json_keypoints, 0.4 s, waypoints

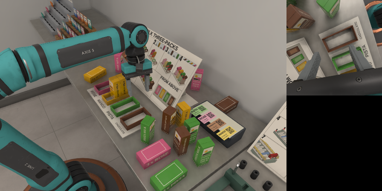R 418 4 173, -3 -18 -98, -99 17 0, 64. Base. Camera 80 -555 694, 42 64 -64, 84 -54 0
{"arm": {"points": [422.4, 25.0, 290.8, 459.6, -3.4, 172.7, 376.9, 10.8, 173.0]}, "base": [0.0, 0.0, 0.000]}

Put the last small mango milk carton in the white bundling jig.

{"arm": {"points": [445.4, -31.7, 293.7, 471.1, -67.2, 174.4, 404.0, -16.9, 174.4]}, "base": [0.1, -0.2, 0.000]}
